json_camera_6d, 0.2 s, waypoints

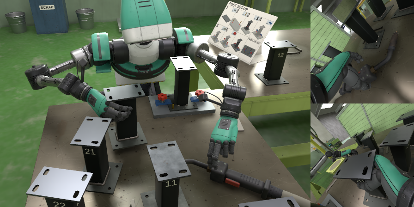R -102 5 987, 89 16 42, 28 53 -80, 44, tips 7 17 124, 19 75 125, 3 76 125, -12 76 121, -28 76 109. L 204 178 908, 4 93 36, 48 -34 81, 76, tips 15 -2 124, 24 -92 126, 7 -93 125, -10 -40 66, -22 -39 60. Base. Camera 722, 0 -83 -55
{"right": {"position": [-0.102, 0.005, 0.987], "rotation": [0.357, -0.830, -0.428, 0.282, 0.533, -0.798], "gripper": 0.044, "thumb": [0.007, 0.017, 0.124], "index": [0.019, 0.075, 0.125], "middle": [0.003, 0.076, 0.125], "ring": [-0.012, 0.076, 0.121], "little": [-0.028, 0.076, 0.109]}, "left": {"position": [0.204, 0.178, 0.908], "rotation": [-0.875, -0.144, 0.462, 0.482, -0.337, 0.809], "gripper": 0.076, "thumb": [0.015, -0.002, 0.124], "index": [0.024, -0.092, 0.126], "middle": [0.007, -0.093, 0.125], "ring": [-0.010, -0.040, 0.066], "little": [-0.022, -0.039, 0.060]}, "base": [0.000, 0.000, 0.000]}

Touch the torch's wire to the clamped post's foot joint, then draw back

{"right": {"position": [-0.104, 0.000, 0.985], "rotation": [0.361, -0.831, -0.424, 0.281, 0.530, -0.800], "gripper": 0.029, "thumb": [0.018, 0.056, 0.111], "index": [0.020, 0.053, 0.120], "middle": [0.004, 0.064, 0.122], "ring": [-0.013, 0.072, 0.121], "little": [-0.027, 0.073, 0.109]}, "left": {"position": [0.204, 0.176, 0.908], "rotation": [-0.875, -0.143, 0.462, 0.482, -0.335, 0.809], "gripper": 0.076, "thumb": [0.015, -0.002, 0.124], "index": [0.024, -0.092, 0.126], "middle": [0.007, -0.093, 0.125], "ring": [-0.010, -0.040, 0.067], "little": [-0.021, -0.039, 0.059]}, "base": [0.000, 0.000, 0.000]}
